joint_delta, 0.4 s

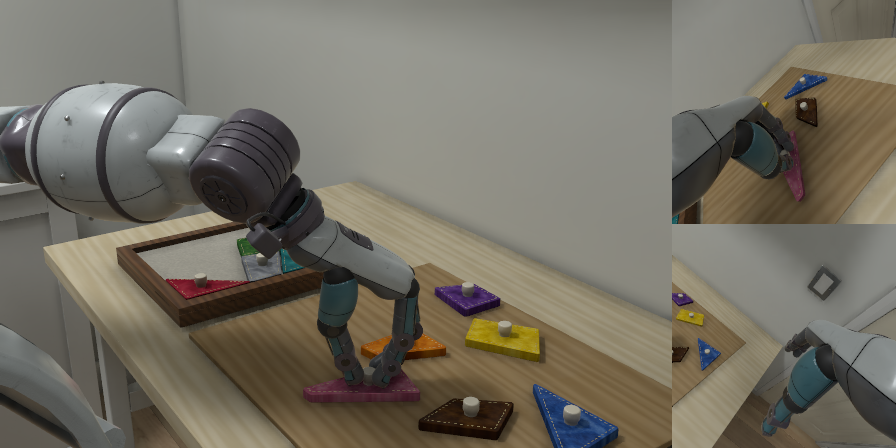R joints 105 79 -31 124 -102 100 -134, 594 -429 289, 0 0 -100, 99 -17 0, 119, tips 21 -13 152, 30 130 154, 6 130 155. L joints 122 39 -85 122 61 -67 48, 656 -41 41, 0 0 -100, -77 64 0, 7, tips 22 -42 153, 34 -67 154, 9 -71 155. Torso joints 280. Base. Camera 60 -452 476, 74 57 -36, 60 -80 -1

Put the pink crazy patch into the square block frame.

R501500500500500501500500t500500500 L515504512500526492489493t500496499i499501500m499502499 B500500500
